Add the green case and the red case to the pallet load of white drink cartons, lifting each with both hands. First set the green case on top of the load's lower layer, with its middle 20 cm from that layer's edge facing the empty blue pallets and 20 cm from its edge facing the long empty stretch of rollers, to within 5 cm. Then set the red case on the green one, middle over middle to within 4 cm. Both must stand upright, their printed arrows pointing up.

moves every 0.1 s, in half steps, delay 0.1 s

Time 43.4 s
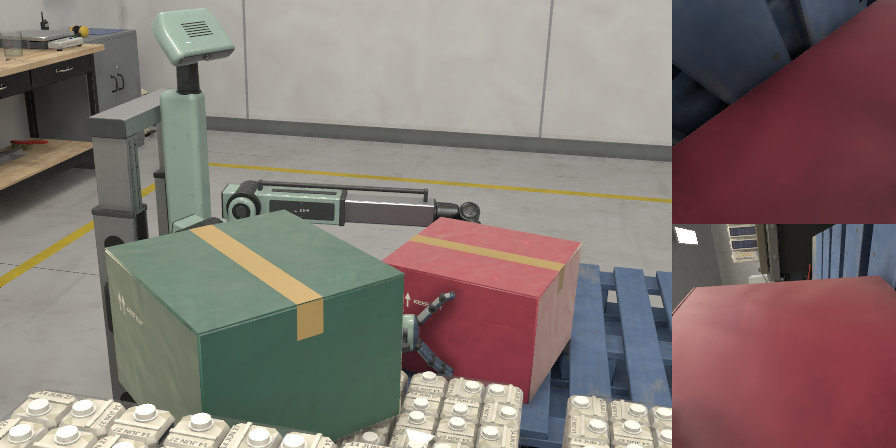C520 R574717667598498483502600501126t500399626i512602629m488602629e494712691 L610733764514565425554432450126t500603625i512397628m488398629e577692812

R511500520 Lt500498501
hold
R510498517513498491500m500501499
Lt500498501i500498498
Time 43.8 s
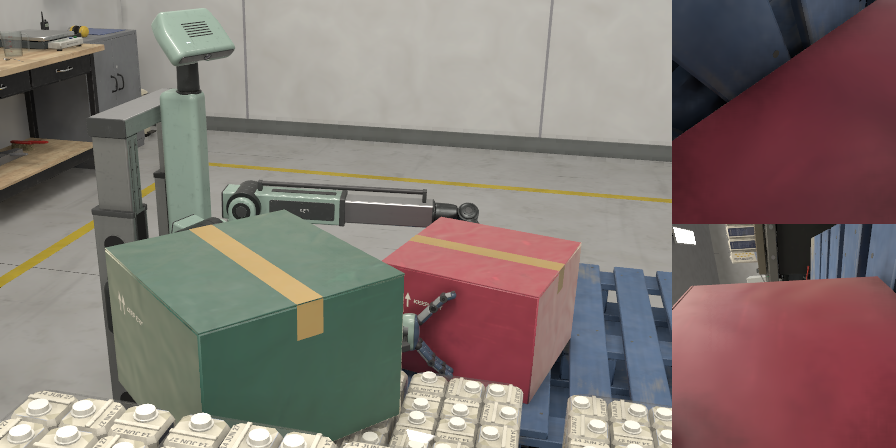C520 R574717668598499483501600499126t500399626i512602629m488601629e494712692 L610732763514564424555431453126t500603625i512400630m488398629e576693812

Rm500502499 Li500497498
R509498515 Lt500498501
R511498520 L487502472513518489500i500497497
R516500527520500489500m500501499 L483502464518522488500i500496497
R517500529522500487500 L481496462521524485500
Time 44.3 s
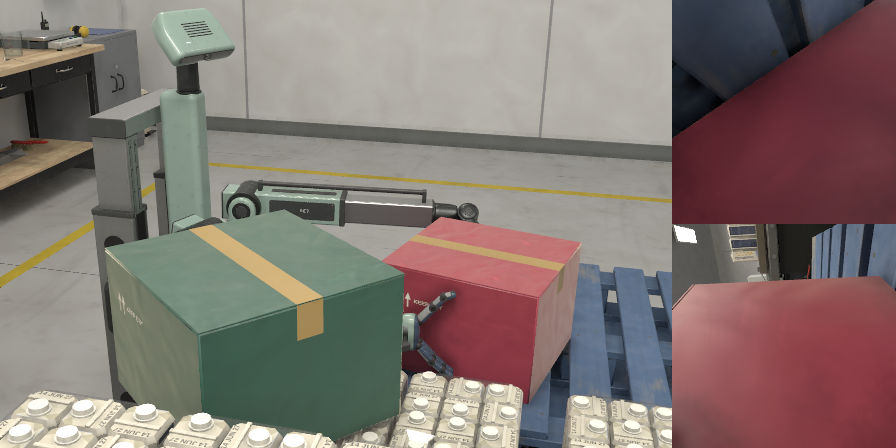C520 R575717668599499483501600499126t500399626i512602629m488603629e494712692 L610732763515564424555431453126t500602625i512399630m488398629e576693812

R514500524524498486500 L478484459523524483500t500498501
R510500517527498484500 L477470453524526481500
R507500512532498482500 L477458448523526475500i500502501
R503500505537498479500 L481446439521528466500
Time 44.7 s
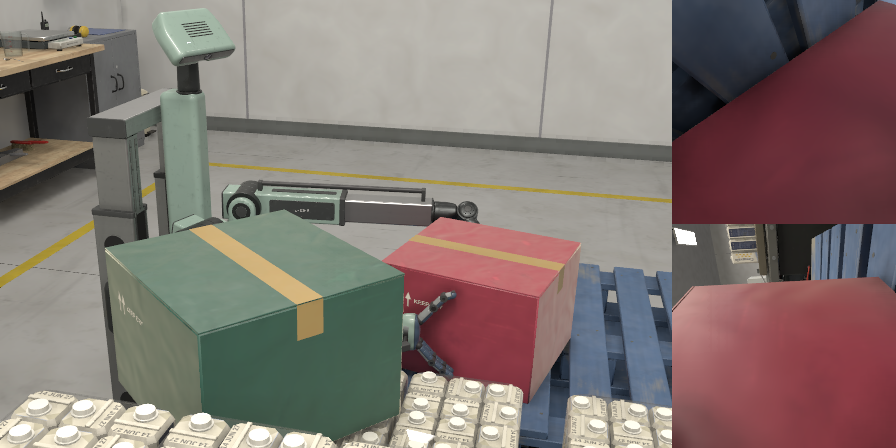C520 R575717668598499482501600500126t500399626i512602629m488603628e494712692 L610730763516566427554432451126t500601626i512395627m488398629e575689810

R500500500540498475500 L485444434520530456500i500502501
R499502498542498474500 L490442429518532447500t500501500
R497502497542498474500 L495444426515534442500
R497502497542498476500m500499500 L498448423514534442500
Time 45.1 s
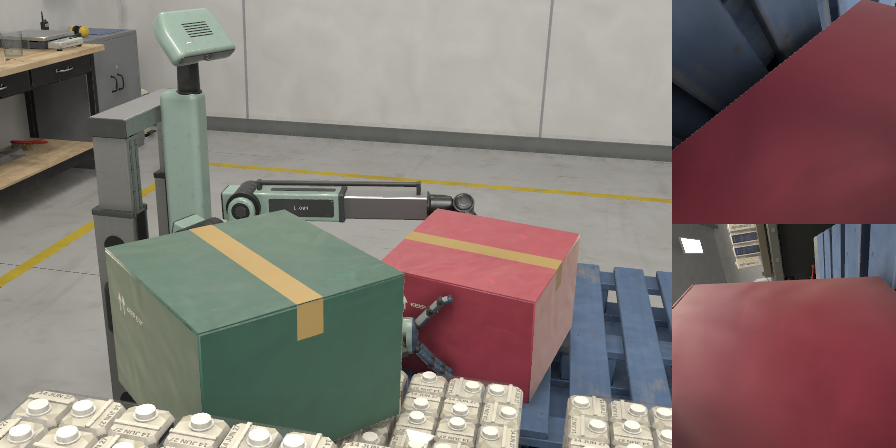C520 R573717664598495482507599510126t500399626i512602629m488604628e493715689 L611721758526563427541424449126t500601626i512399630m488398629e570683806

R497502497542500476500 L500452421512534441500
R499500498539500477500 L503456420509534442500t500500501
R500500500537500477500m500499500 L503462420507534442500
R501498502535498478500 L503468420503532443500
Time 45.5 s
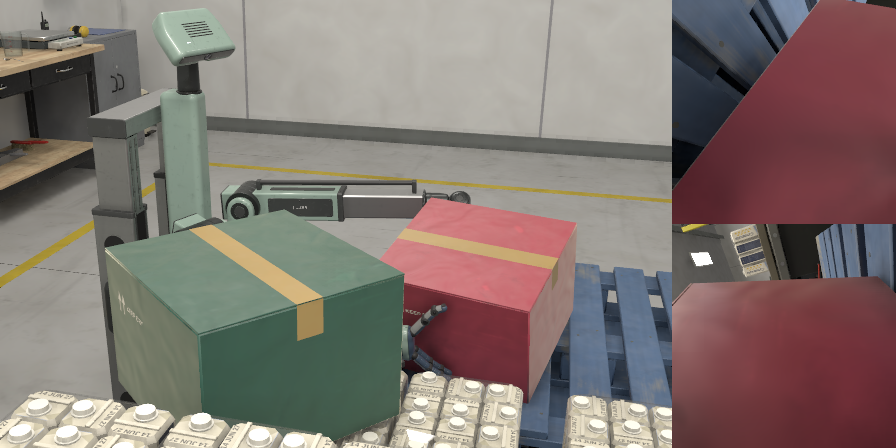C520 R570719661598491481513597522126t500399626i512602629m488603628e491718686 L614713751535552422515414450126t500603625i512399630m488398629e569683803

R503496503532500480500 L504472422498530444500
R505494505530500481500 L504480422493528448500t500497502
R506492508526500482500 L501486426486524453500
R508490510 L499490427480520457500t500496503
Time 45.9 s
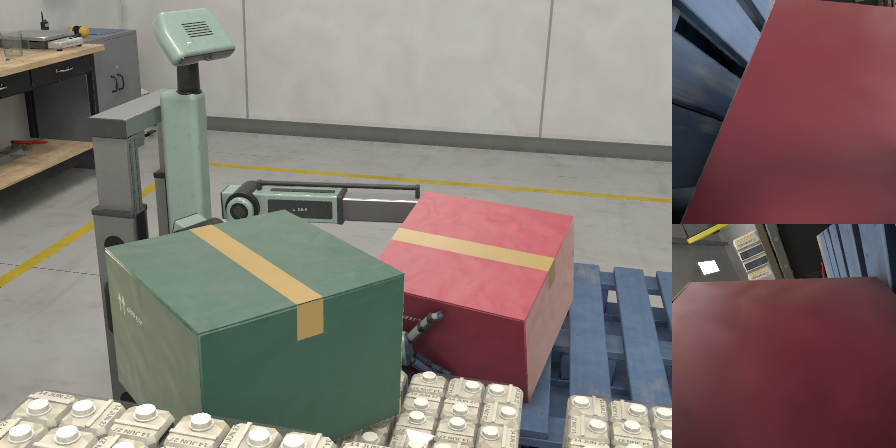C520 R569720658597488481517594529126t500399626i512602629m488602629e491720685 L618707742536533413490408461126t500604625i512399630m488398629e572688800

R507488512521500485500 L495492426477516463500
L492490428474514466500t500497502
R509486513m500500499 L490488429471510469500
R509486515516498488500 L491486442475506477500t500497502
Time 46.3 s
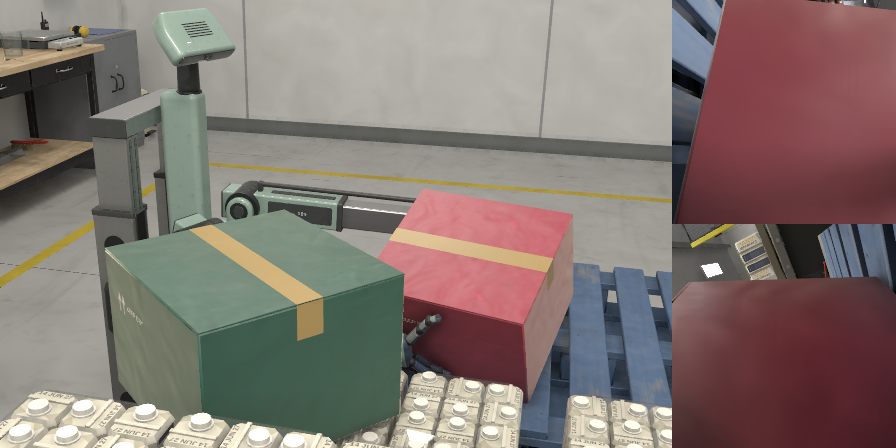C520 R568721657597487480518593531126t500399626i512602629m488602629e490720684 L620705734533507406476404484126t500602625i512399630m488398629e576700796

R509484515515498490500 L489484458481502487500
R510482517510500492500 L488480468489500495500
R509478519505500495500m500501499 L488474468494498500500t500499501
R511474522498500499500 L487468470
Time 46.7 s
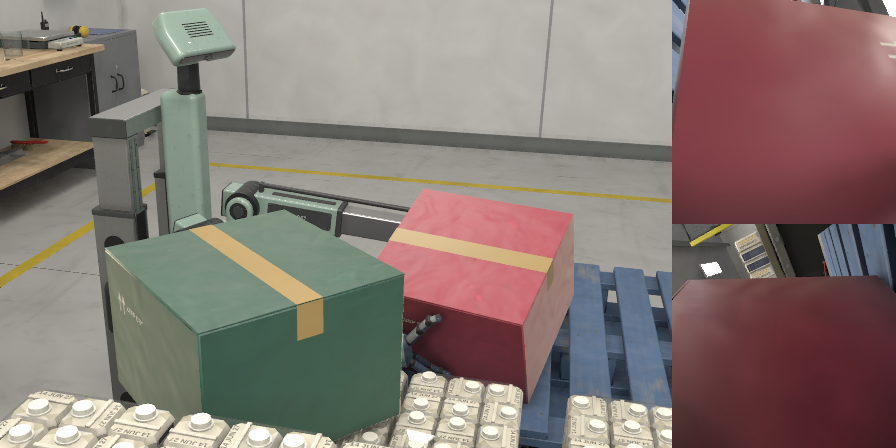C520 R569720657597488481517594529126t500399626i512602629m488602629e490720684 L621703732531495405472404496126t500600627i512399630m488397628e577703795

R512468524491500504500 L485464469501496502500t500501500
R514460526486498507500 L485456471
R513452528486498507500 L482448473
R511440528t500498499 L482434474t500501499
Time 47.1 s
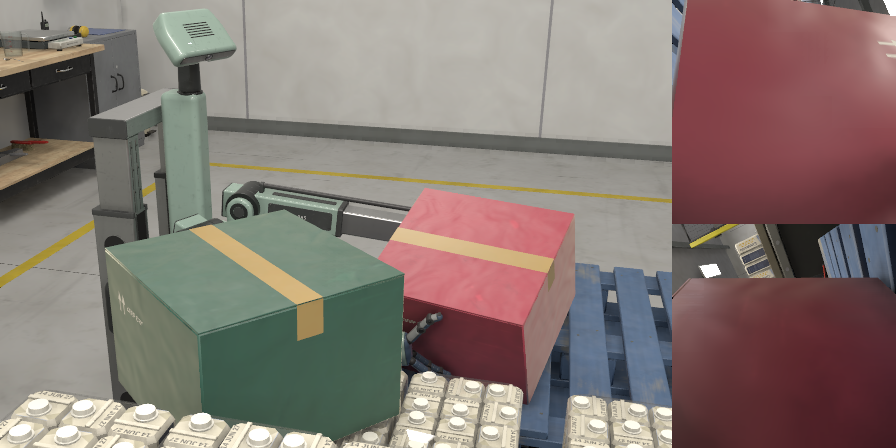C520 R569719657597489480517594529126t500399626i512602629m488603628e490717685 L621702731530495405471404495126t500601627i512399630m488397628e578701795

R511430528 L482424474
R511432528 L482426473
R511444528t500497499 L482440474
Rt500497498
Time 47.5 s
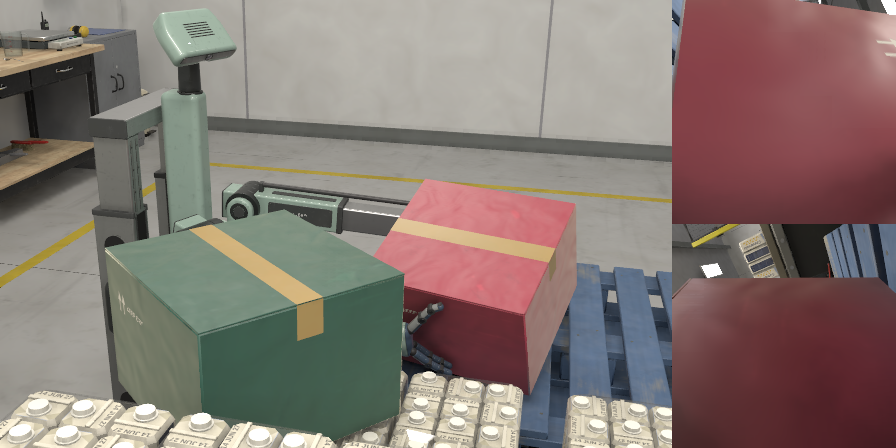C520 R569712657597488480517594529126t500399626i512602629m488603628e490712685 L621695731530495405470405496126t500602626i512399630m488397628e578695795

L482470473500494506500
hold
Rt500497497
Lm500502502
R511474528m500499500 L482470474
R511468528 L482464474
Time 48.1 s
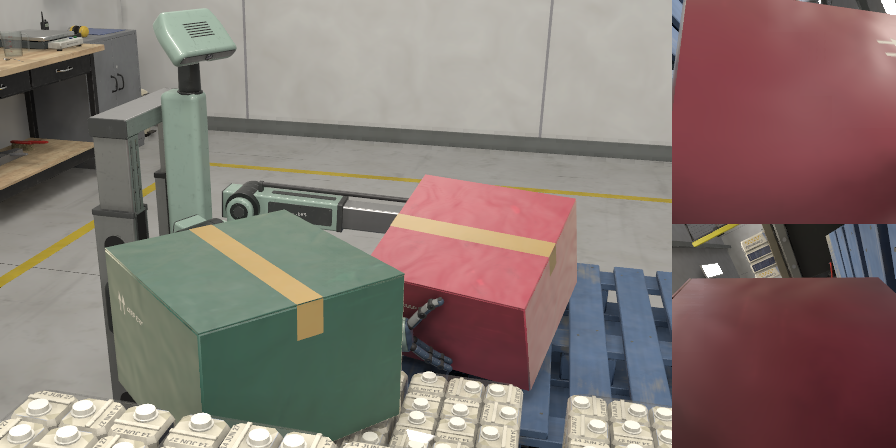C520 R569710657597488480517594528126t500399626i512602629m488603628e490711685 L621694731530495405470405496126t500602626i512399630m488397628e577695795

R511458528e509462513 L482454474e478460473
R511448528t500496497e509452513 L482444473e479450472
R509440527e509442513 L482436473e479440472
R509432527t500496496e509436513 L482428473m500503503e478432473
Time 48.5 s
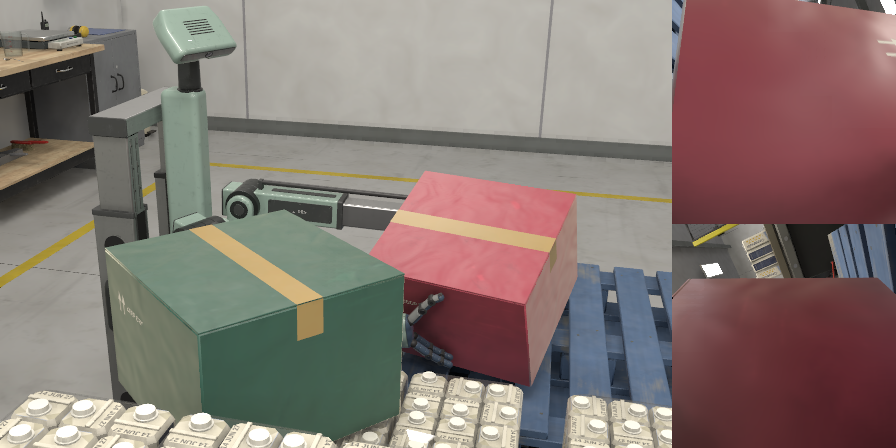C520 R569706657597488480517594528126t500398626i512602629m488602629e490707685 L621689731530495405470405496126t500602625i512399630m488397628e577691795

R509426527m500501499e509428513 L482422473e479428472
R511416528e509422513 L482414474m500504503e479420472
R511416528e510420511 L482412474e478418473
R511416528t500495495e511420513 L482412474m500505504e479418472
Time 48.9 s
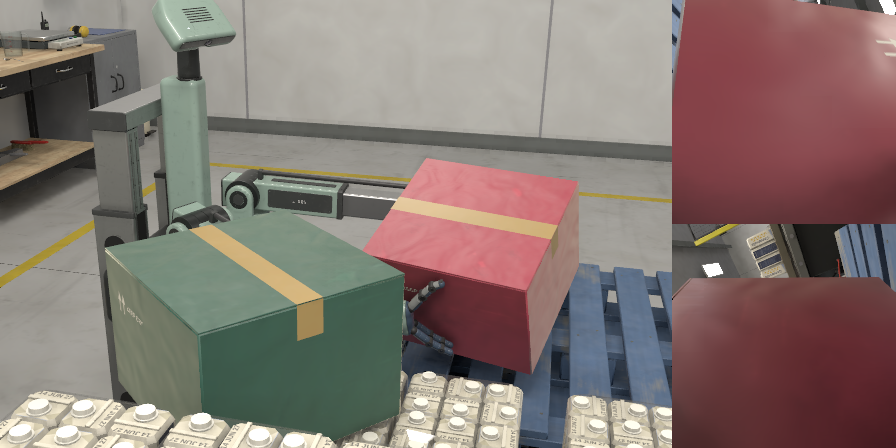C520 R569697657597488480517594529126t500399627i512602629m488603628e490698685 L621680731530495405470405496126t500602625i512399630m488398629e577682795

R511420528e511424513 L482416473e479422472
R511426528e511428511 L482422473e479426472
R511428528t500494494e510430511 L482424473m500501501e479428472
R511422528e510424511 L482418473e479424472
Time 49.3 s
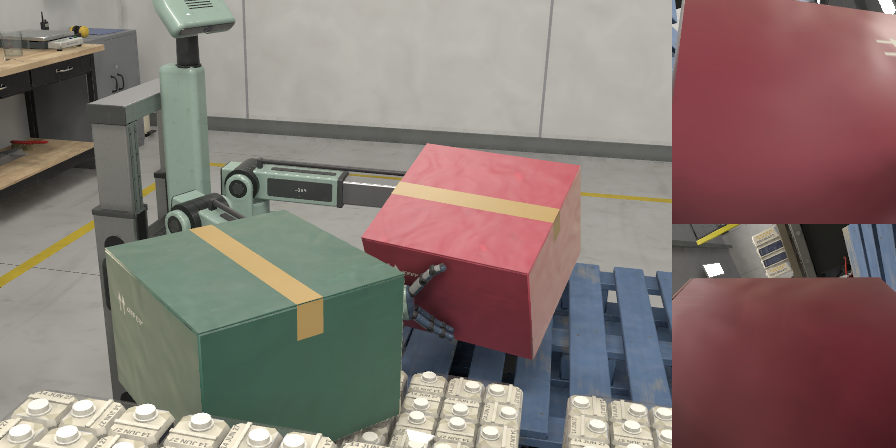C520 R569688657597488480518594529126t500400627i512602629m488603628e490689685 L621671731530495405470405495126t500602625i512399630m488399630e577673795

R511420528m500499501e510422511 L482414474e479420472
R511418528t500493493e509420513 L482414474m500500501e479420472
R509418527m500498501e509420513 L482414474e479420472
R509418527e509420513 L482414474m500501501e479420472
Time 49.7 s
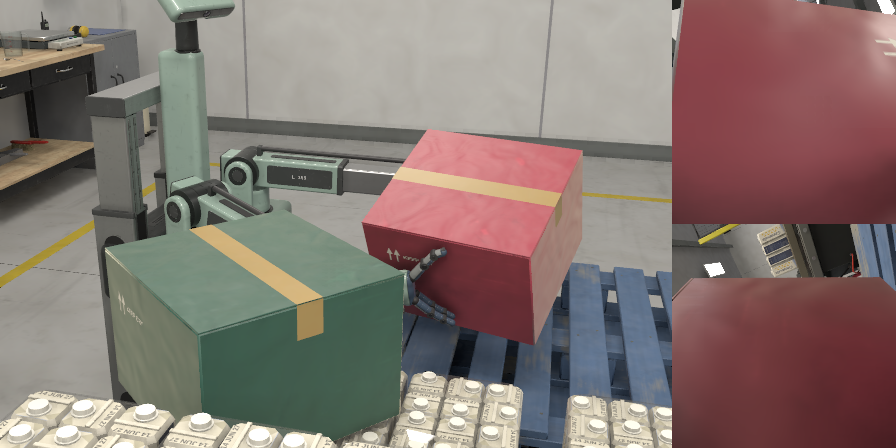C520 R569678657597488480518594529126t500400627i512602629m488604627e490680685 L621662731530495405470405495126t500602625i512399630m488395626e577663795

R509420527t500492492m500497502e509422513 L482416474e479422472
R509418527e509422513 L482416474m500505505e479420472
R511418528e511420513 L482414474m500504503e479420472
R511416528t500493492e511420513 L482412474e479418472
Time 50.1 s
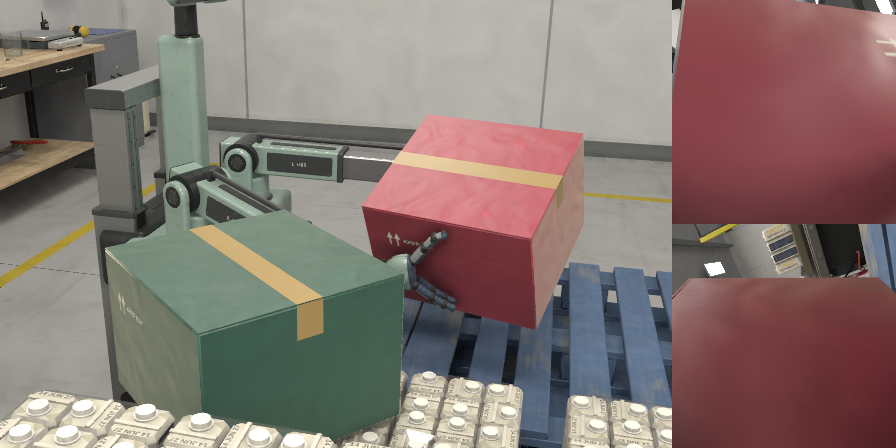C520 R569669657597488480517594529126t500399626i512602629m488603628e490670685 L621652731530495405470405496126t500602625i512399630m488395627e577653795

R509418527e511422513 L482414474m500506505e479420472
R509424527e509428513 L482420474e479426472
R509428527t500492492e509430513 L482424474m500502502e479428472
R509424527e511426513 L482420474m500502502e479424472
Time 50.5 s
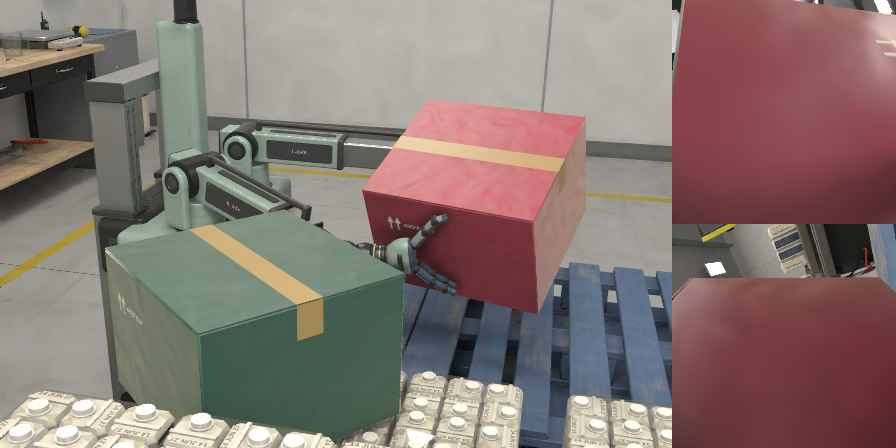C520 R569660657597488480517594529126t500399626i512602629m488603628e490661685 L621643731530495405470405496126t500602625i512399630m488398629e577644795

R509420527e511422513 L482416474m500502502e479420472
R509416527t500491492e511420513 L480414474e479418472
R509416527e511420513 L480414474e479418472
R509414527e511418513 L482412474e479416472
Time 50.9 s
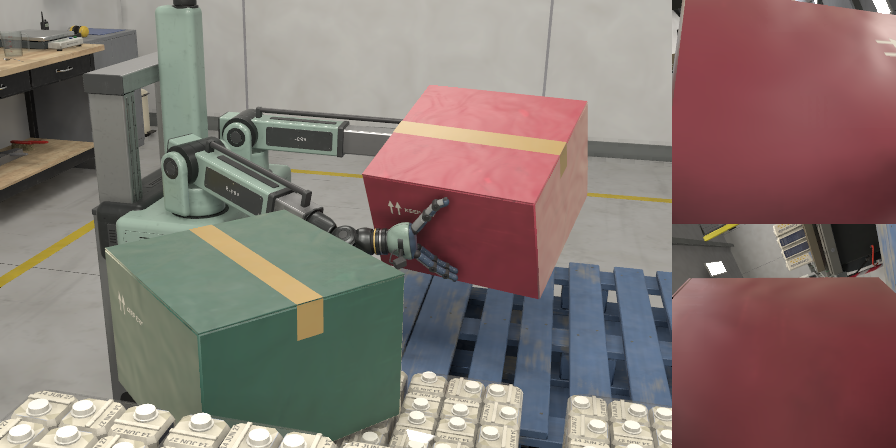C520 R569650657597488480517594529126t500398625i512602629m488602629e490651685 L621633731530495405470405496126t500602625i512399630m488398628e577635795

R509416527m500498501e511420513 L482412474e481418472
R509418527e511422513 L482414474e481420472
R509420527e511426513 L482418474e479422472
R509426527m500499500e511430513 L482424474e478426473
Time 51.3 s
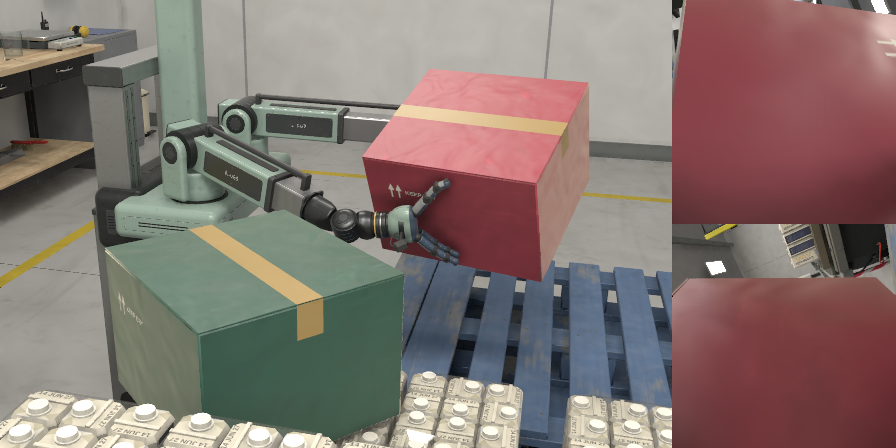C520 R569641657597489480517594528126t500398625i512602629m488601629e490642685 L621623731530495405470405496126t500602625i512399630m488398628e577625795

R509422527e511426513 L482420474e478424473
R509418527m500500499e511424513 L481416476e478420473
R509420529e511426513 L480418476e478422473
R509428529t500493493e511432513 L480424476e478428473
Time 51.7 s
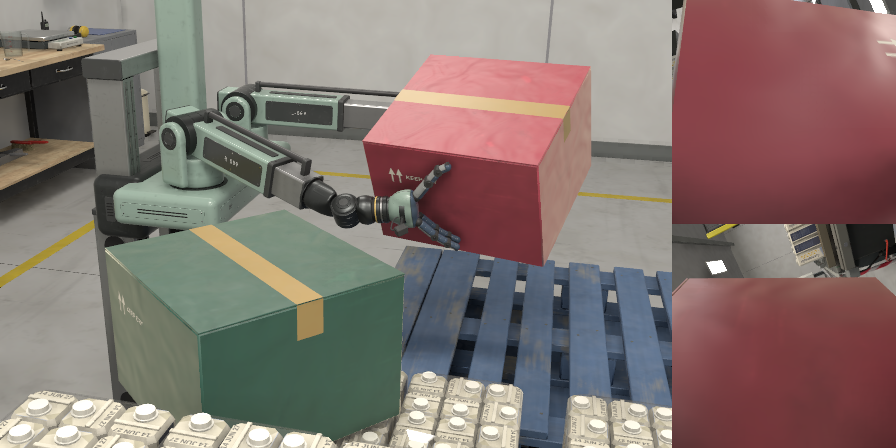C520 R569632657597489480517594528126t500397625i512602629m488601630e490633685 L621614731530495405470405496126t500602625i512399630m488398628e577616795

R509426529m500501499e511430513 L481424476e478428473
R509426527m500502499e511430513 L482424474e481426472
R509426527e511430511 L482424474e479426472
R509432527t500493493m500501499e511434511 L480428474e479432472
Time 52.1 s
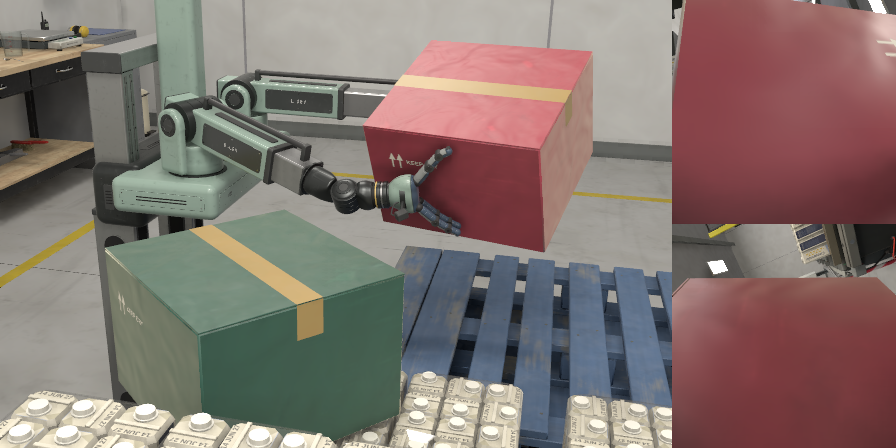C520 R569623657597488480517594529126t500398626i512602629m488603628e490624685 L621606731530495405470405496126t500602625i512399630m488398628e577608795

R509440527e511440511 L480436474e479438472
R509448529t500493493m500499501 L480446474
R509458529m500499501 L482454474
Lt500499501
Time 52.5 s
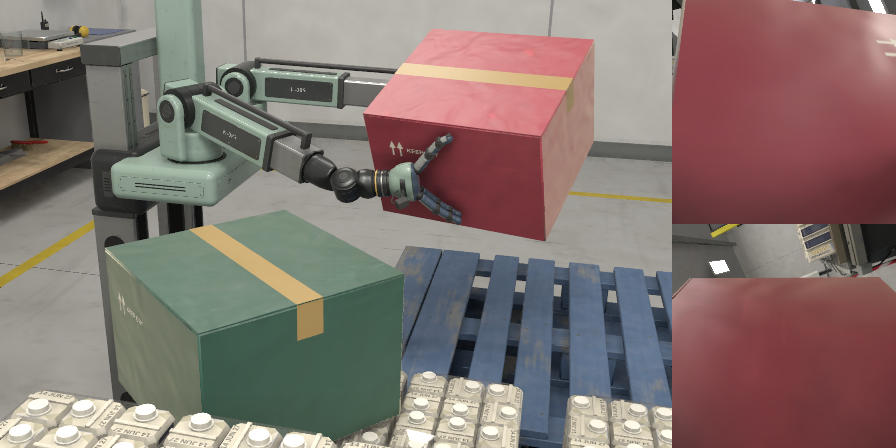C520 R569618657597488480518594529126t500399626i512602629m488604627e490619685 L621601731530495405470405495126t500602625i512399630m488398628e577603795

Rt500493493
Rt500493493m500497502
Rt500494493 L480470476
hold
Rm500497502
hold
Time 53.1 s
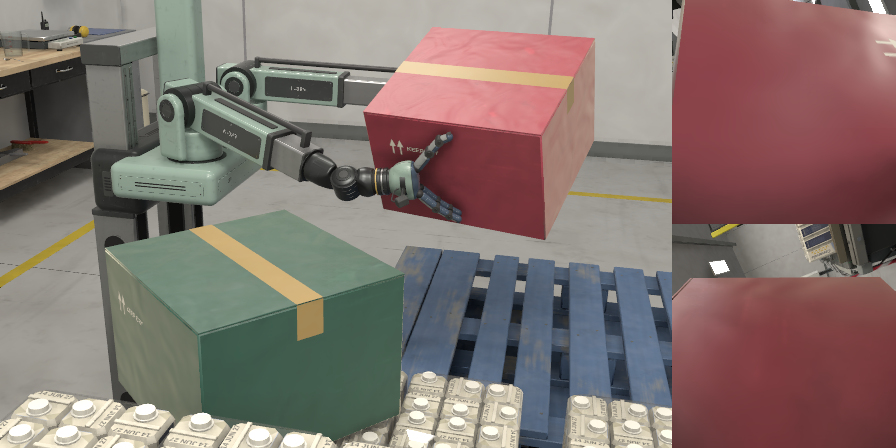C520 R569618657597488480518594529126t500399626i512602629m488603628e490619685 L621601731530495405470405496126t500602626i512399630m488398628e577602795

R506470524 L477466469
R501462519 L475458462
R494446509483498508500 L468444450500496508500
R486432498483500508500t500493494m500497502 L460430440500498508500t500499500
R474416487 L454414426t500500499
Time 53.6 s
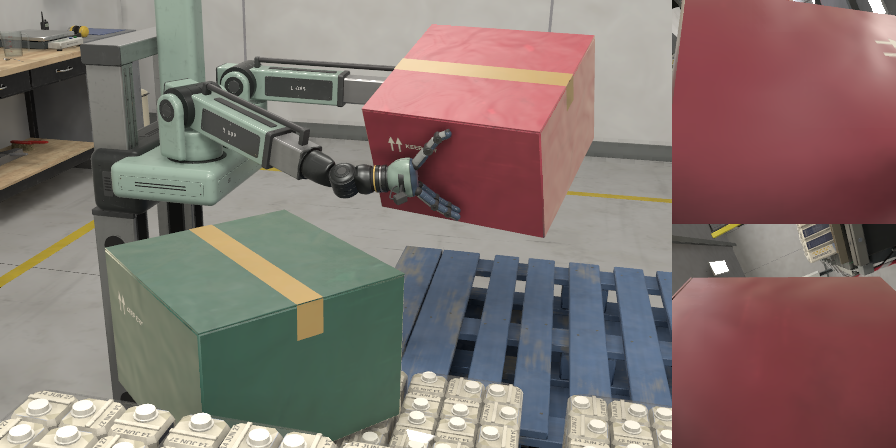C520 R567614654597488479517594528126t500399626i512602629m488603628e488616683 L620597728530495405470405496126t500602626i512399630m488398628e576599793

R465404476485502509500m500497502 L445400413500498506500
R453394465485502509500m500497502 L436390398500500506500
R444390454485504509500 L427384387t500501500
R436390446486504507500t500494494 L418384379502500507500
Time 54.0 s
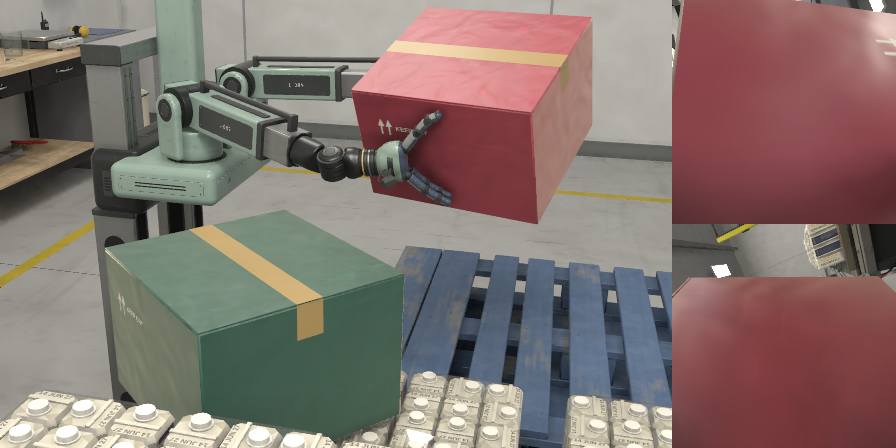C520 R559601645597489477517595528126t500398626i512602629m488602629e481605677 L614585717527495404470405497126t500601626i512399630m488398628e573589784

R429396442486506507500 L411388375500502506500
R421406440486506507500t500495494 L406400371500502506500
R415418438485506509500 L400412370500502506500
R411432437485506509500 L394426368500502506500
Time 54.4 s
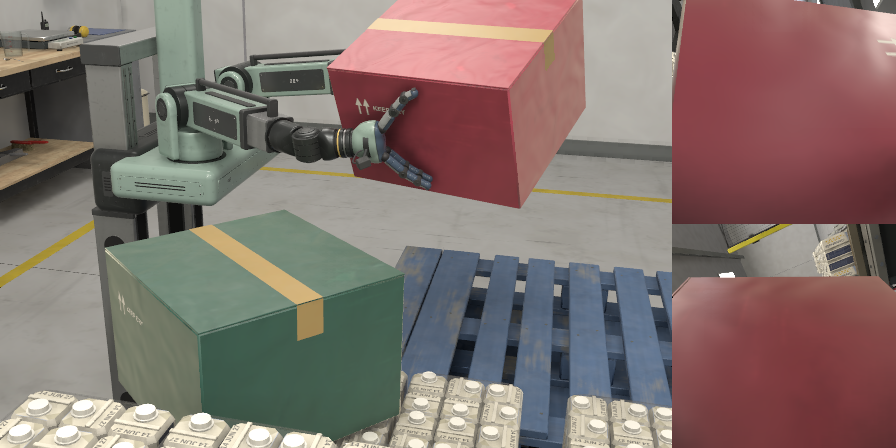C520 R545589630596488473519594527126t500398626i512602629m488602629e471596668 L603572700523495403470405498126t500603625i512399630m488398628e565578770

R406448434487506509500t500495495 L389440367502504507500
R403460435487508509500m500498501 L384454368502504509500t500499500
R401470436487508509500 L380464369502504509500
R399474438485508510500 L379470371500502508500
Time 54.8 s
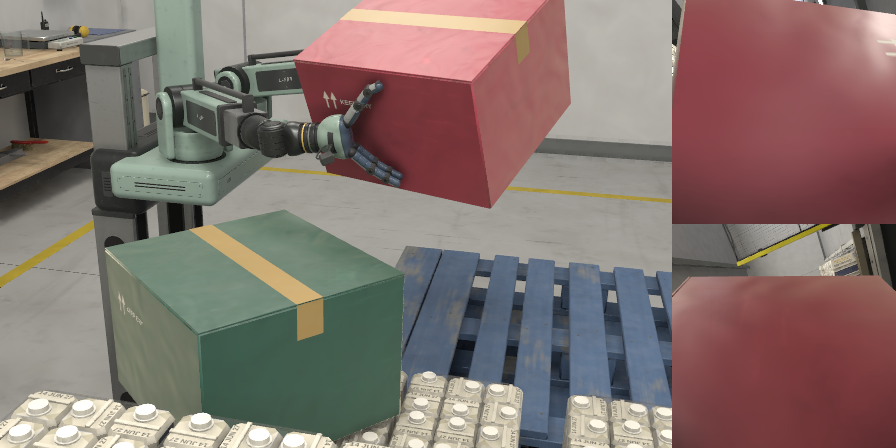C520 R527585615594488468521594526126t500398626i512602629m488602629e458593658 L589568681518495402470405500126t500602625i512399630m488398628e556575755

R398476440485506510500t500496495 L376472374500502506500
R396478441487506511500 L374474375502502507500
R395478443487508511500 L371474379502504507500
R395478445487508511500 L368474380502504509500
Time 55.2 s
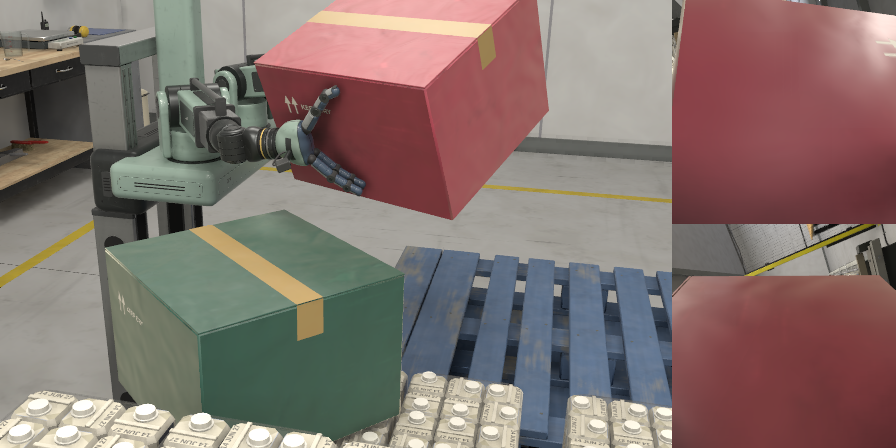C520 R507585601592488463522594525126t500399626i512602629m488602629e443593648 L573568664513495401469405501126t500601626i512399630m488398628e545575741

R394476447487508511500 L367474384502504509500
R392478448487506511500m500499501 L365474385502502509500
R391478450486506513500 L363474387502502509500t500501500
R391478452486506513500t500495495 L361474391502502509500
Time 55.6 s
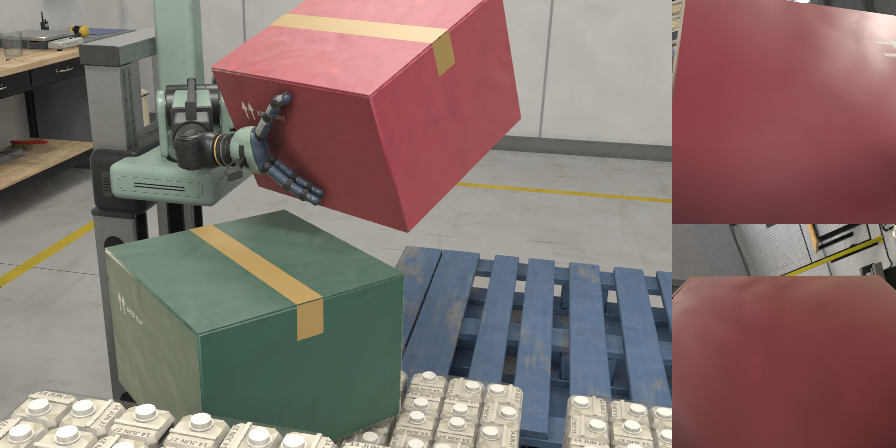C520 R487585588590488459524594524126t500399626i512602629m488603628e428593639 L555568648508494400470405503126t500602626i512399630m488398628e533575727

R390478456486508513500 L359474394502504509500
R389478458486508513500 L357476398504504509500
R389480460486508513500m500497502 L355478399504502509500
R386480461488506515500 L352478403504502509500
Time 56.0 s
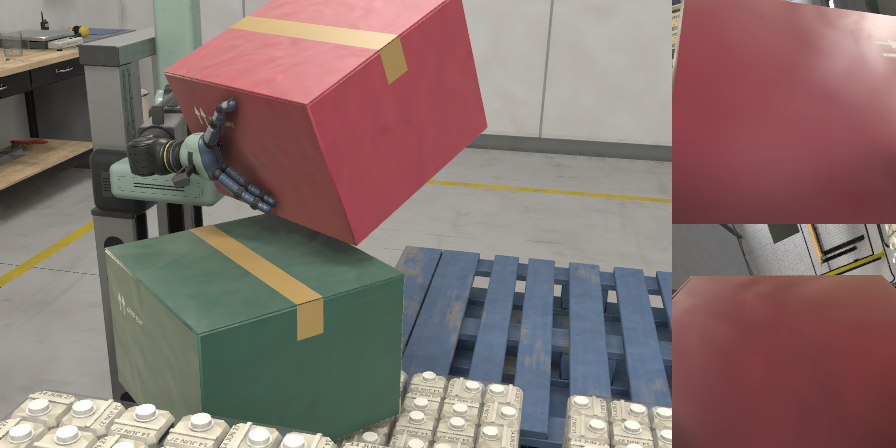C520 R466585577588487454525594523126t500400626i512602629m488603628e412593631 L537568633502495400470405504126t500603625i512399630m488398628e520575715

R386480463488506515500 L352478405502502509500
R385480467488506515500t500494495 L351478408502502509500t500499500
R384480469488508513500 L350478412502502509500
R383480473486508513500 L346480418504502509500
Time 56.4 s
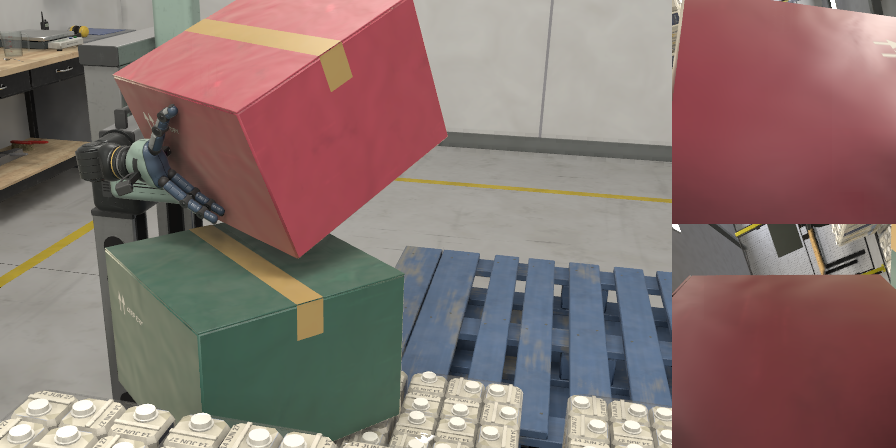C520 R443586567586488450526594522126t500398626i512602629m488602629e395593624 L518569619498494400470405506126t500602625i512399630m488398628e507575703

R384482475488508513500 L345484421504504509500
R403496484t500495495 L362498434504502509500
R435514495488504515500 L389516450
R474526505t500496496 L424528467t500501500
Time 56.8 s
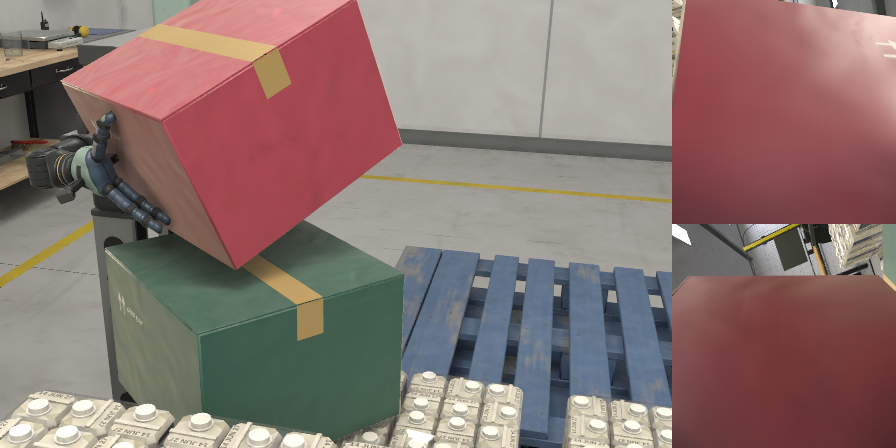C520 R422589561583488446527594521126t500398626i512602629m488601629e379596619 L499571610493495400470405507126t500602626i512399630m488398628e494577695

R503522513 L449526480
R518514517t500497496m500499500 L464518486
R523506521m500501500 L470508490
R523498521t500497496 L470500488
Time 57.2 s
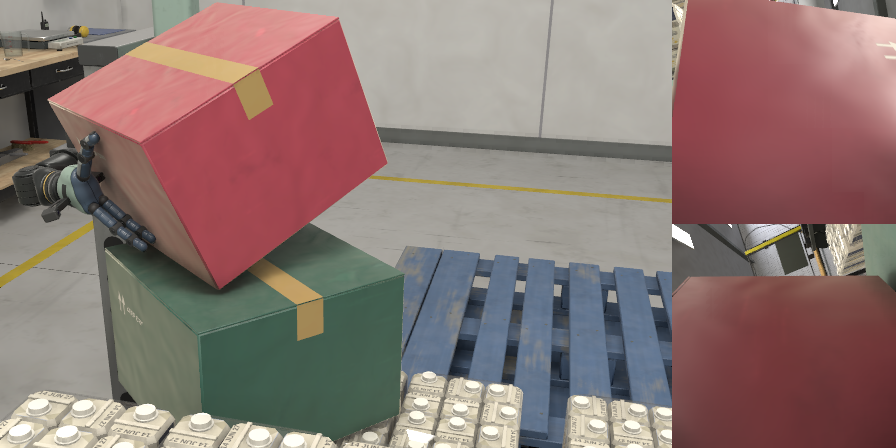C520 R420596560583487445528594520126t500399626i512602629m488602629e377602619 L496578609493494400470405507126t500603625i512399630m488398628e491583694

hold
Rm500498501 L468486487t500499500
hold
hold
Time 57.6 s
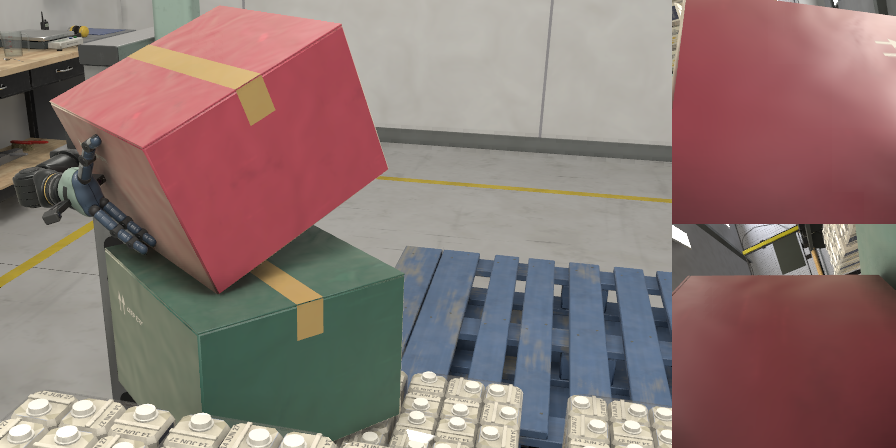C520 R420597560583488446526594520126t500398626i512602629m488602629e377602618 L497580609493495400470405507126t500602625i512399630m488398628e492584694

R521486516489498511500t500498497 L468482487504494507500
R517488513495498503500 L472490488503496503500
R514490510502498494500m500500499 L475498491505496497500
R514488510505498491500 L481506495506496493500
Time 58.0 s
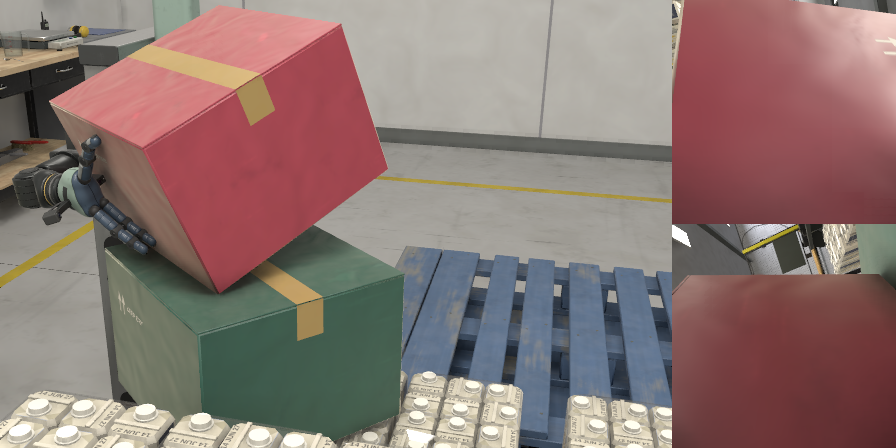C520 R420597560583488446527594520126t500399626i512602629m488602629e376602618 L496580609492495400469405507126t500602625i512399630m488398629e492584694

R515486512507500489500 L485512500510494492500
R519484513 L491520512522494489500
R523482516506500493500t500496497m500500499 L495524528534494488500
R524482517504498493500t500497498 L496528538547492488500
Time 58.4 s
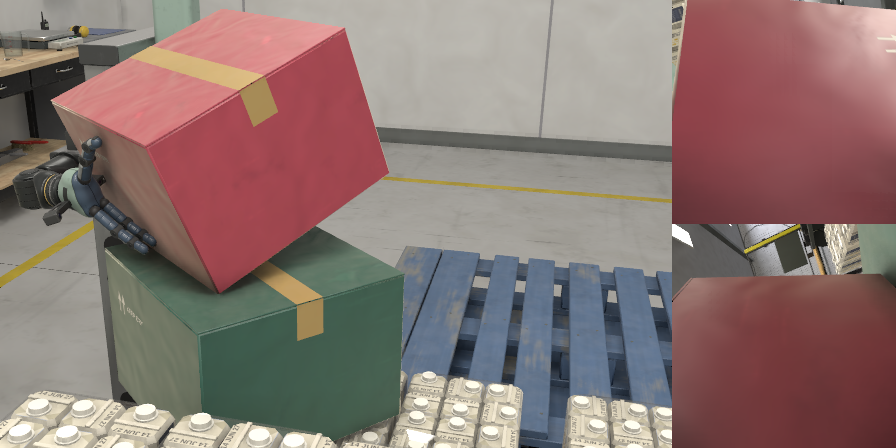C520 R420596561583488446527594519126t500400627i512602629m488602628e377602618 L498582612493501400469405501126t500602625i512399630m488400630e493584696

R526482519504498493500 L497528543556490486500m500499499
R526482519504498493500 L496526545558488482500m500498498
R526484519506500493500m500499500 L496524547561486481500
R526484517506500493500 L496522547563486482500t500499501
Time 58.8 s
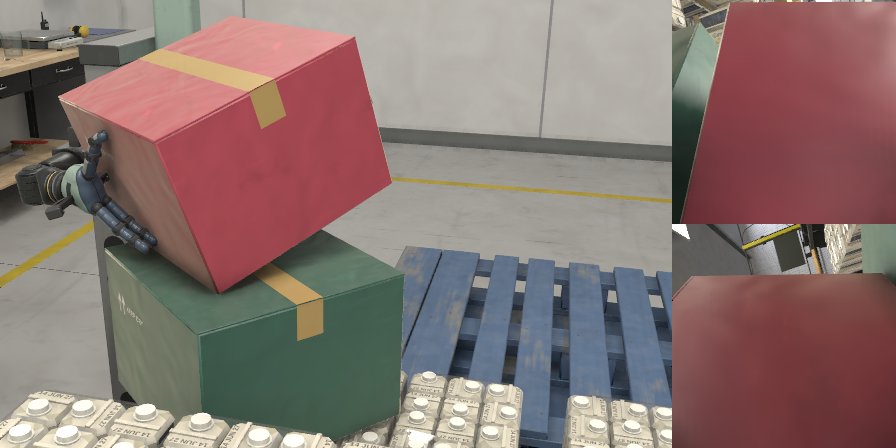C520 R422595562584489447522596515126t500398626i512602629m488603628e378601619 L501586621497525403469408477126t500602625i512399630m488399629e493575703

R528484520506500493500 L495522548563486482500m500499499
R530484520505498495500 L496524547561484481500
R533484523503498497500 L496530547558484482500
R535484524502498499500m500499501 L494534544556484484500
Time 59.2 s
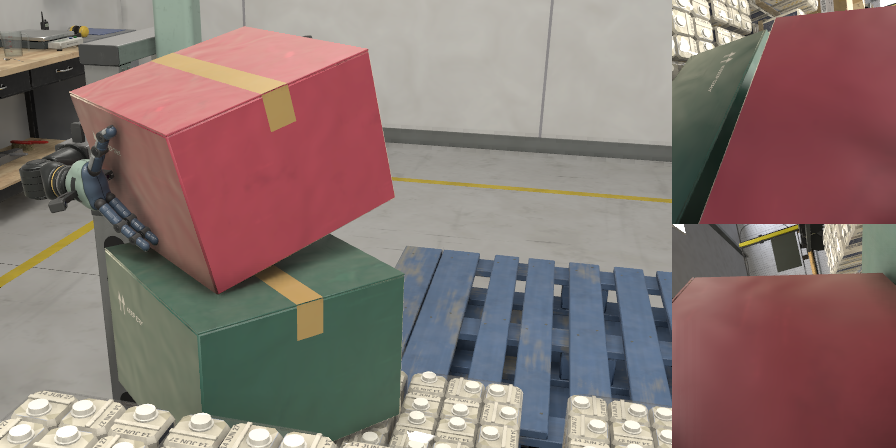C520 R424594563584492447517598511126t500398626i512602629m488603628e379599620 L505591631506549413472417451126t500602625i512399630m488399629e491566707

R535486526502498499500 L493536542552486485500
R535488526502498501500 L491538535547488486500
R535492526502498501500m500497502 L486540527542492489500t500505496
R533494525502500499500m500496503 L479540517534496490500t500513491
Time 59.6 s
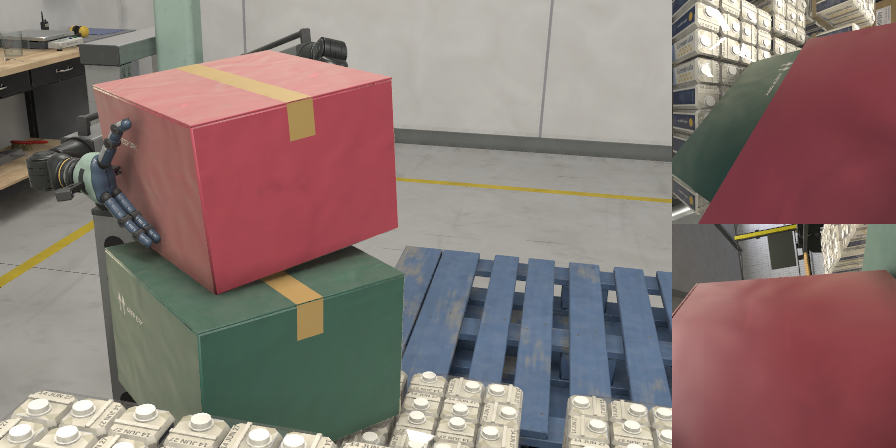C520 R427593566585495448508600504126t500398626i512602629m488604627e381596622 L510598641515566426481429432126t500583637i512399630m488399629e490564708

R529494522505500497500 L471536509526500495500t500524484
R528494520505498497500m500496503 L472542505519504497500t500528481
R524494517505498497500m500496503 L476544504513506499500t500525480
R516494510503498497500 L486536505508506500500t500521481
